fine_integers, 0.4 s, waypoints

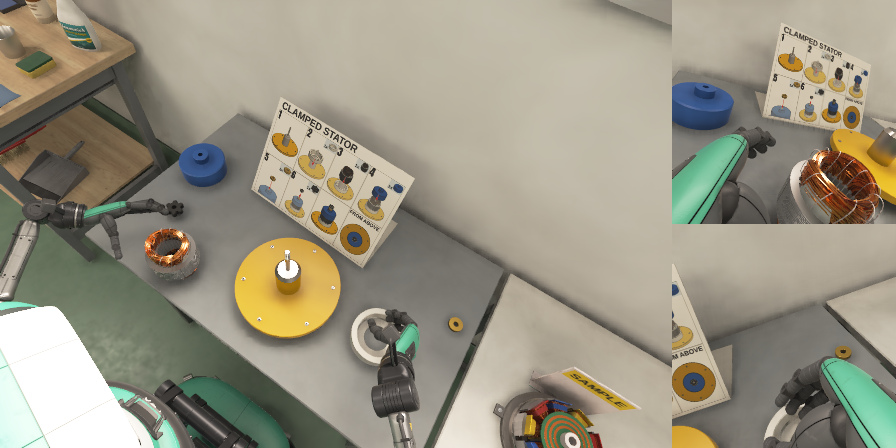R 500 -244 142, 31 66 -69, 83 -54 -15, 31, tips 15 24 124, 21 70 126, 4 70 126, -13 70 122, -27 73 109. L 365 359 91, 3 -86 -51, -100 0 -6, 96, tips 15 29 113, 21 -122 114, 4 -123 115, -13 -124 111, -29 -119 90. Base. Camera 202 -225 932, 48 21 -85, 54 -84 10
50001,-24353,14196,-22406,-11241,-8474,3085,1504,2413,12448,2077,7013,12554,420,6982,12557,-1270,7046,12160,-2737,7266,10900,36478,35855,9123,15769,-16294,9653,9600,1534,2881,11332,2077,-12242,11370,408,-12297,11466,-1254,-12361,11101,-2876,-11916,9024,0,0,0

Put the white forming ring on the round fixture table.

51789,-30000,8284,-23147,-10516,-8363,3099,1498,2423,12449,2074,7015,12570,419,6939,12509,-1272,7040,12163,-2730,7251,10899,36486,35857,9119,15769,-16294,9648,9600,1525,2894,11322,2055,-12229,11290,411,-12322,11423,-1247,-12333,11047,-2882,-11859,9058,2,16,-2
